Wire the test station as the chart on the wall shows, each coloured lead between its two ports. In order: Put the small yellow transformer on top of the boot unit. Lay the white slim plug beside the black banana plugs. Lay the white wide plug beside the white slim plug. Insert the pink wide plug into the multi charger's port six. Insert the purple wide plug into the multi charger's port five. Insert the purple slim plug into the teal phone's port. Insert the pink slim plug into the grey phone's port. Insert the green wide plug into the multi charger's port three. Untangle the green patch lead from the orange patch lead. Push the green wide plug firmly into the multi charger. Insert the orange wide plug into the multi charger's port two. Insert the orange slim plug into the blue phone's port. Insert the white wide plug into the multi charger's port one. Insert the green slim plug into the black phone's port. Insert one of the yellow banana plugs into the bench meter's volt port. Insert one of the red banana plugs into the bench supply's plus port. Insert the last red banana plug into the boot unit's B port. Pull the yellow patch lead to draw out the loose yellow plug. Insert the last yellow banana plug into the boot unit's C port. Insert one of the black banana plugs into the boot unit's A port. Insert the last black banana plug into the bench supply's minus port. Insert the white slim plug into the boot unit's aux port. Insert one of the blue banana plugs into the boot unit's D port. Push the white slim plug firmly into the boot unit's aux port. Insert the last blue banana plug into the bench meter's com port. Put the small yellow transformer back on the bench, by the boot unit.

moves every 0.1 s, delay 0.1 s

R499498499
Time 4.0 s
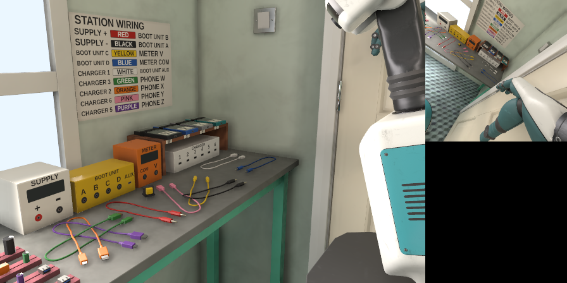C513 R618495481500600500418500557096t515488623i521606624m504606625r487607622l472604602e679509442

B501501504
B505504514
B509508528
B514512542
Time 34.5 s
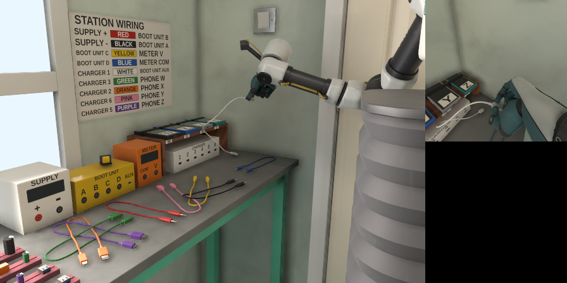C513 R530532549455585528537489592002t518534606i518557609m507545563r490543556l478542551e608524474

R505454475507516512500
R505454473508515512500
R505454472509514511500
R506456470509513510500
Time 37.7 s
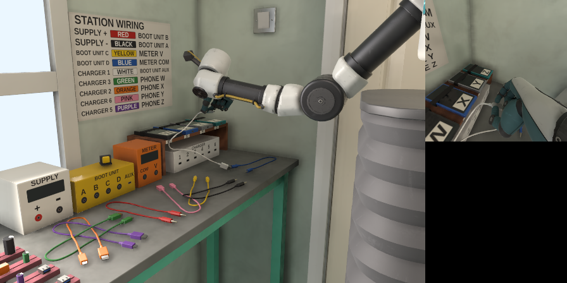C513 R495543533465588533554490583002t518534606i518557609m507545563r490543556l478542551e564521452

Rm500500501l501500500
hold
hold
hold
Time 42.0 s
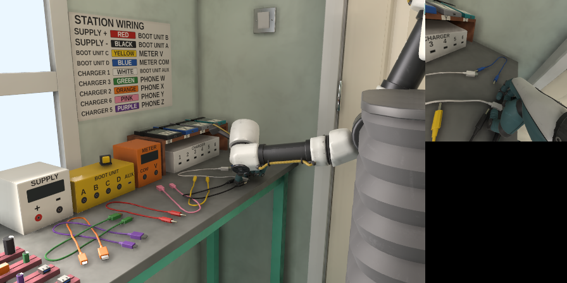C513 R522591505482596524555490583012t518528606i518566608m507543571r490541561l478540555e586537432

R499493500r500500502
R499487500r500500502
R498480502500499500500i499502500l501500501
R496476507500497500500
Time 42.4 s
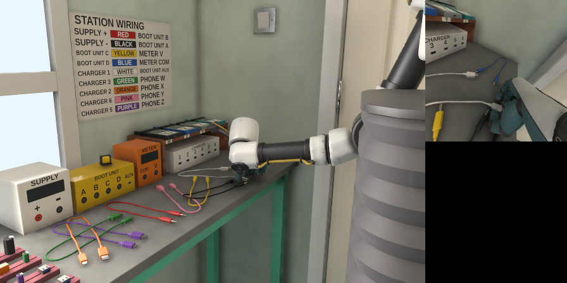C513 R522589505482596524555490583014t517526607i518565607m507543574r490540565l478540558e586537432

R493476517501491500500
R488479529501482499500t500500499i500501500l500499501
R486484537501476499500
R484488541501473500500
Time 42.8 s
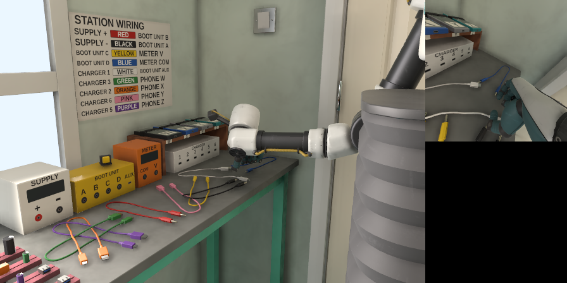C513 R519581511480596522544489589015t517526607i517567608m507543574r490540566l479540559e586537436

R486495539502475500500
R487501535502479500500
R490505527501486500500
R494508516
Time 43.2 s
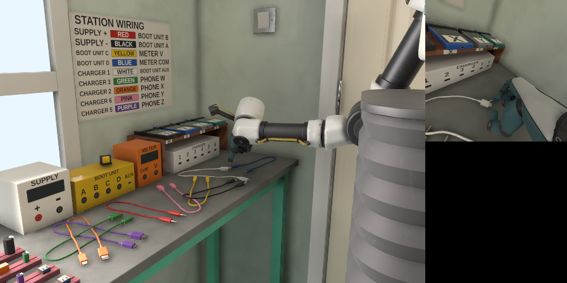C513 R513579526475596516513487598015t517526606i517567608m507543574r490540566l478539560e588535448

R498507506500498500500
hold
hold
hold
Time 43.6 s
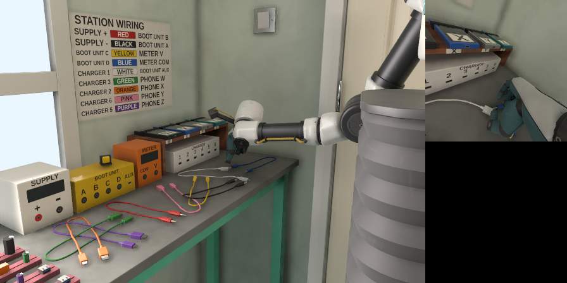C513 R511582531474596514507487599015t517526606i517567608m507543574r490540566l478539560e587533451

R493511499
R486523498500500501500
R486525498
R494518499
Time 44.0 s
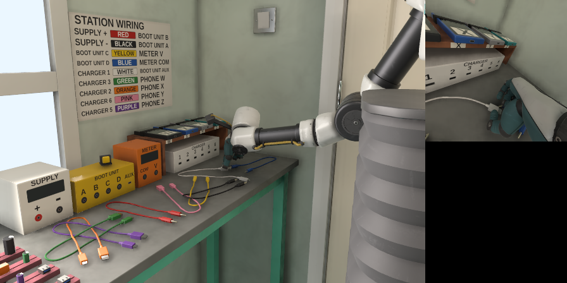C513 R508588531474595514507488599015t517526606i517567608m507543574r490540566l478539560e583532451

R499509499
R501505499
Rt500500501
R502503499t500500502
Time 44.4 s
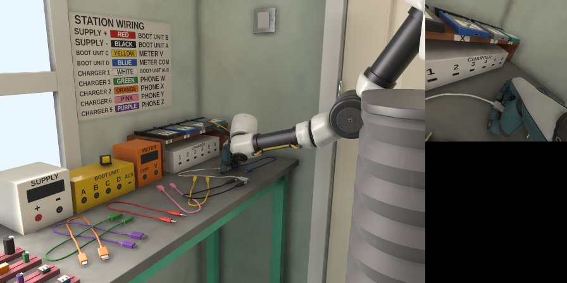C513 R507591531473595514507487599014t517527605i517567608m507543574r490540566l478539560e580531451

Rt500503502i500495500
Rt500504501
R501503499501500499500t500504501i501495500
Ri501495500
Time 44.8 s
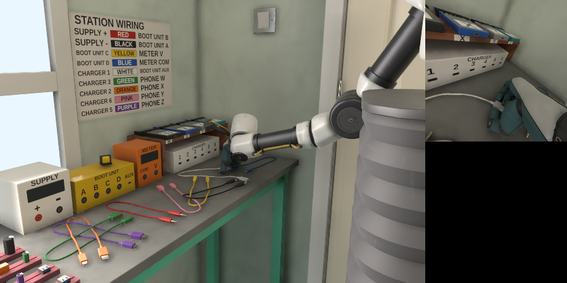C513 R507591531473595514507488599010t518529605i518563608m507543574r490540566l478539560e580531451

Ri500495500
Rt499498501i500495500
Rt499499501i500499500
Rt500502500i501497498m500500499r500500498l500500499
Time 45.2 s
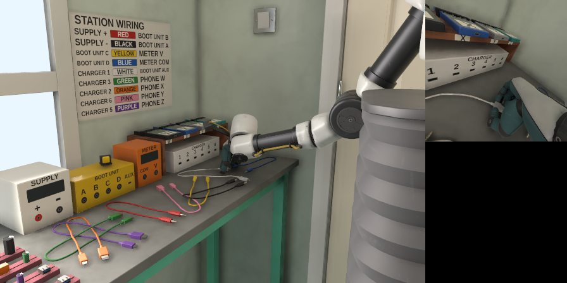C513 R507591531473595515507487599006t518530605i518559608m507543574r490540566l478539560e580531451

Rt500506499i501495497m500500497r500500497l501500497
Rt500506498i501494496
R502500499m500500497r500500497l501501497
R502497500m500500497r500500497
